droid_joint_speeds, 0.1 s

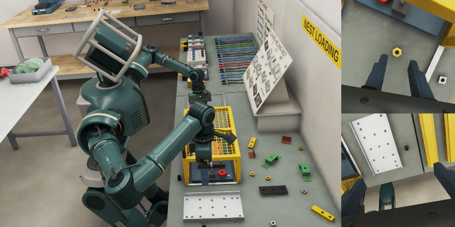R joints 100 64 -77 110 -78 109 -131, 400 -301 264, 0 0 -100, 0 -100 0, 110. L joints 73 87 -88 119 94 -65 -48, 355 335 61, 7 -28 -96, -97 -23 0, 34. Torso joints 383. Base. Camera 457 -1114 986, -15 84 -52, 99 11 -11

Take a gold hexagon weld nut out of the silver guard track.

[0.00, -0.01, 0.00, -0.01, 0.00, 0.00, 0.00, 0.00, -0.21, 0.06, -0.14, -0.08, 0.10, 0.62, 0.15, 0.69, 0.000, 0.000, 0.000, 0.00]
